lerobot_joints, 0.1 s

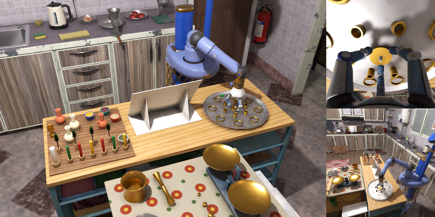R joints -153 -65 -122 88 -61 61 -10, 583 75 26, 1 0 -100, 55 83 1, 49, tips 0 -30 146, 27 15 146, -32 19 146. Torso joints 592. Base. Camera 1953 -855 1176, -77 25 -59, 31 95 0
{"j1.pos": -152.9, "j2.pos": -65.4, "j3.pos": -122.3, "j4.pos": 87.9, "j5.pos": -60.8, "j6.pos": 61.5, "j7.pos": -10.4, "grip.pos": 35, "thumb_x.pos": 0.0, "thumb_y.pos": -30.2, "thumb_z.pos": 146.3, "index_x.pos": 26.8, "index_y.pos": 15.4, "index_z.pos": 146.4, "middle_x.pos": -31.7, "middle_y.pos": 18.9, "middle_z.pos": 146.3, "t1.pos": 591.6, "forward.pos": 0.0, "left.pos": 0.0, "turn_left.pos": 0.0}

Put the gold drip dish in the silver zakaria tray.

{"j1.pos": -152.9, "j2.pos": -65.3, "j3.pos": -122.2, "j4.pos": 87.9, "j5.pos": -60.7, "j6.pos": 61.6, "j7.pos": -10.5, "grip.pos": 36, "thumb_x.pos": 0.0, "thumb_y.pos": -30.9, "thumb_z.pos": 146.1, "index_x.pos": 27.8, "index_y.pos": 16.4, "index_z.pos": 146.4, "middle_x.pos": -32.5, "middle_y.pos": 18.6, "middle_z.pos": 146.2, "t1.pos": 591.7, "forward.pos": 0.0, "left.pos": 0.1, "turn_left.pos": 0.0}
